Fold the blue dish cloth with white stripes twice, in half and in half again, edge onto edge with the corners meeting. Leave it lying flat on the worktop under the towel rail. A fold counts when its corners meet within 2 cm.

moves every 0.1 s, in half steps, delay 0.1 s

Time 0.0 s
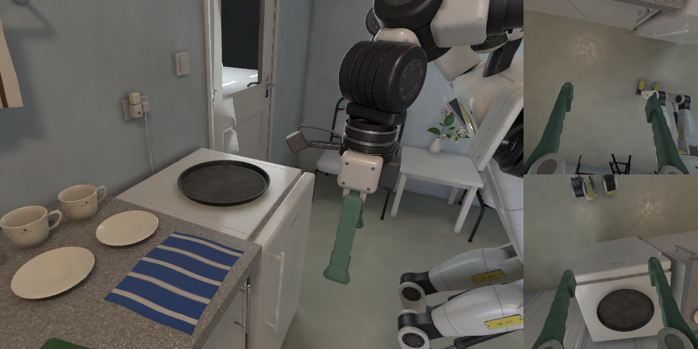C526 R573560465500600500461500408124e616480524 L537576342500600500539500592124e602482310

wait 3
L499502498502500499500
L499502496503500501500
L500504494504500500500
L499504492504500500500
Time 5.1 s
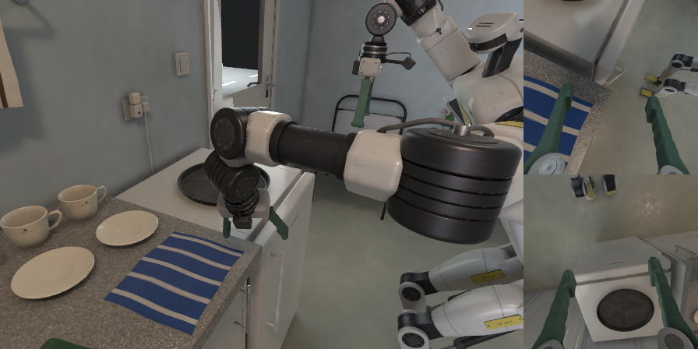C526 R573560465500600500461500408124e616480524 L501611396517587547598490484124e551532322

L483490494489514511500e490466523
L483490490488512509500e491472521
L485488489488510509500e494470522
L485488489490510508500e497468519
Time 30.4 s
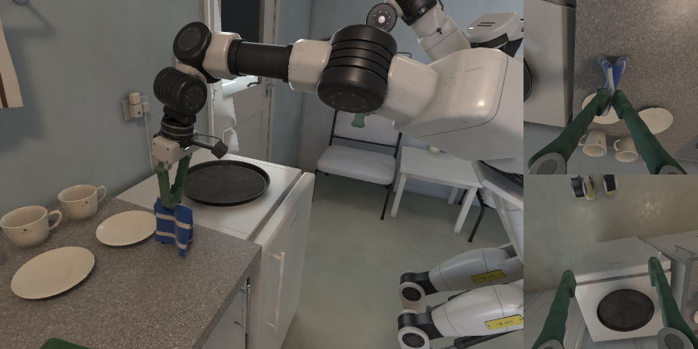C526 R573560465500600500461500408124e616480524 L453593395482598506467500406007e538514372

hold
hold
L502500499
hold
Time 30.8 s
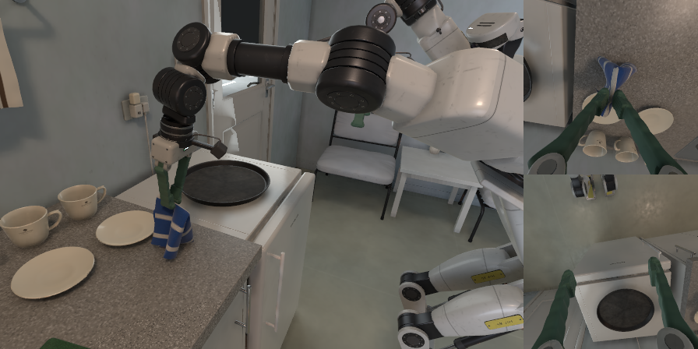C526 R573560465500600500461500408124e616480524 L453593395483598506467500406007e537514373

hold
hold
hold
L515496500507500497500
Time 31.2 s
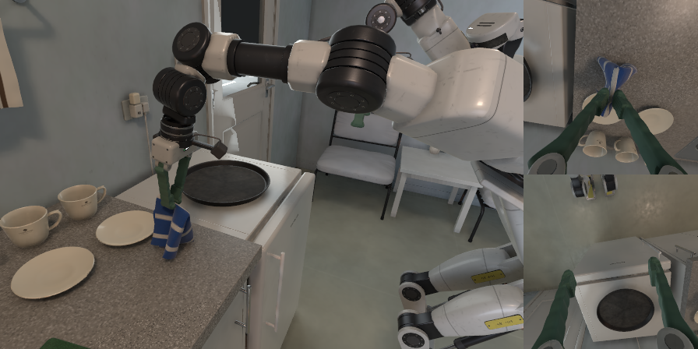C526 R573560465500600500461500408124e616480524 L453593395483598506467500406007e538514373

L531494503516502492500
L548490502524502484500
L560490504529504480500
L563492503531504479500
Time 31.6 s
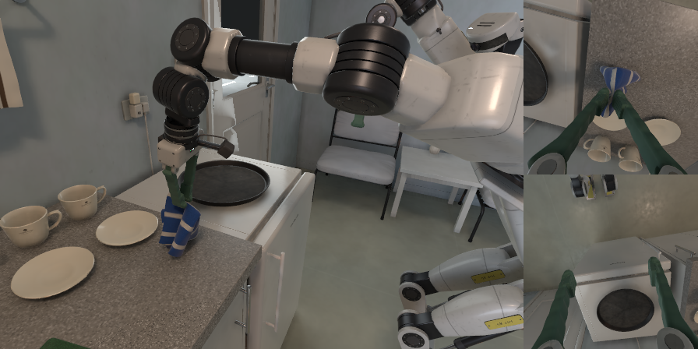C526 R573560465500600500461500408124e616480524 L462591396493597522466518408007e539513361

L563496503531504479500
L551498504526502483500e512506448
L538500502518502486500e510502466
L520500503510502492500e507496484
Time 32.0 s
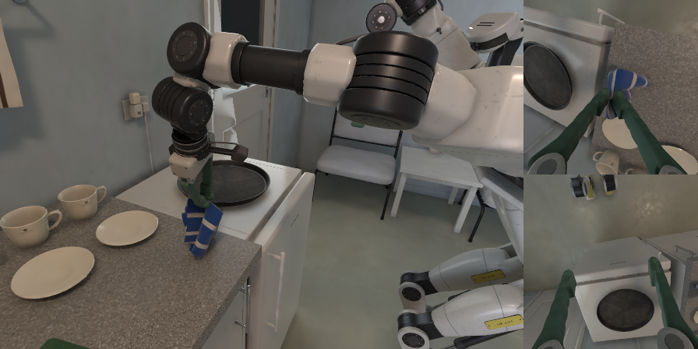C526 R573560465500600500461500408124e616480524 L474591396506592540468540414007e542515349

Le502500495
hold
hold
hold
